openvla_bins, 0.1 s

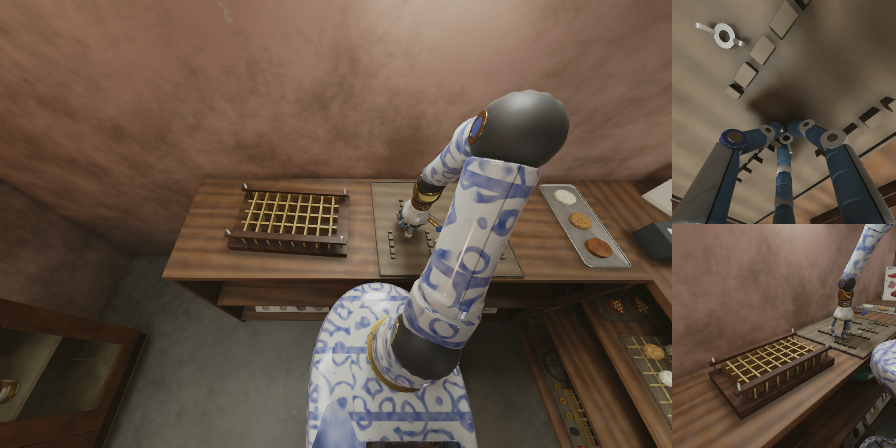R 251 19 825, 0 54 84, -98 16 -10, 15, tips 0 -10 146, 11 7 147, -20 12 146. Base. Head 0 57. Camera 728, 0 -54 -84

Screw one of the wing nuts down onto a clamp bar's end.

128 128 128 128 128 128 0 128 128 128 128 128 128 128 128 128 128 128 128 128 128
